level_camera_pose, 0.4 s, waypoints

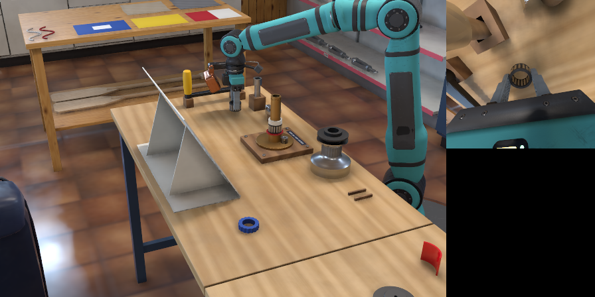R 32 787 1840, 0 100 0, 16 0 -99, 42. Camera 1648, -1 47 88, 100 2 0
R508697710500600500516500401042

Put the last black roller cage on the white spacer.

R517670687500600500516500401033
